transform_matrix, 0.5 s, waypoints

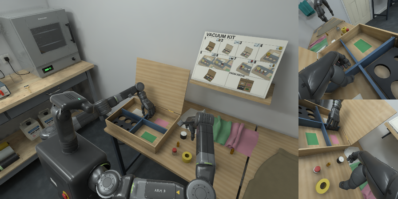R 542 -338 177, 0 1 -100, 77 64 0, 75, tips 15 1 125, 23 92 126, 6 92 126, -10 40 66, -22 39 59. L 615 38 58, -17 0 -98, 15 99 -3, 31, tips 15 -23 124, 21 -70 125, 4 -70 125, -12 -70 121, -27 -72 109. Base. Camera -85 -551 903, 63 49 -60, 58 -81 -6
right matrix: -0.639 0.769 0.001 0.542 0.769 0.639 0.005 -0.338 0.003 0.004 -1.000 0.177; gripper: 0.075; thumb: 0.015 0.001 0.125; index: 0.023 0.092 0.126; middle: 0.006 0.092 0.126; ring: -0.010 0.040 0.066; little: -0.022 0.039 0.059
left matrix: -0.973 0.150 -0.175 0.615 0.153 0.988 -0.005 0.038 0.172 -0.031 -0.985 0.058; gripper: 0.031; thumb: 0.015 -0.023 0.124; index: 0.021 -0.070 0.125; middle: 0.004 -0.070 0.125; ring: -0.012 -0.070 0.121; little: -0.027 -0.072 0.109
base: 0.000 0.000 0.000

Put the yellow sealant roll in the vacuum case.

right matrix: -0.637 0.771 0.012 0.542 0.771 0.637 0.006 -0.337 -0.002 0.013 -1.000 0.177; index: 0.024 0.091 0.126; little: -0.021 0.039 0.059
left matrix: -0.973 0.150 -0.174 0.615 0.153 0.988 -0.004 0.039 0.172 -0.031 -0.985 0.111; gripper: 0.032; index: 0.021 -0.070 0.126; ring: -0.012 -0.071 0.122
